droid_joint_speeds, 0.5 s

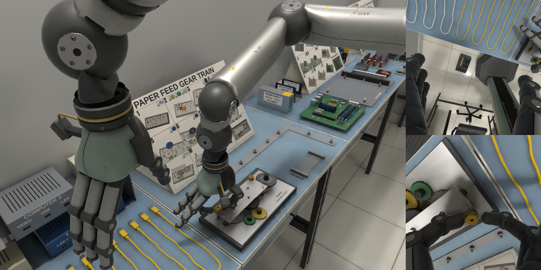R joints 95 -4 -111 83 -70 8 133, 483 80 855, 0 0 -100, 71 70 0, 21, tips 0 -21 129, 23 102 129, 0 18 131, -23 99 132. L joints -18 145 19 113 -56 42 -125, 474 341 1119, 0 0 -100, 0 -100 0, 126, tips 0 76 145, 23 -74 147, 0 -74 147, -23 -74 147. Torso joints 723. Base. Camera 233 533 1426, 44 -71 -55, -87 -49 -5

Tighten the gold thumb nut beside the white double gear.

[0.20, -0.08, -0.29, 0.10, 0.33, 0.17, -1.63, 0.83, 0.000, 0.000, 0.000, 0.000, 0.000, 0.000, 0.000, 0.000, 0.000, 0.000, 0.002, -0.001, -0.01, 0.00, 0.00, 0.01, 0.01, -0.01, 0.01, 0.00, 0.000, 0.000, 0.000, 0.000, 0.000, 0.000, 0.000, 0.000, 0.000, 0.000, 0.000, 0.000, 0.005, 0.000, 0.000, 0.000]
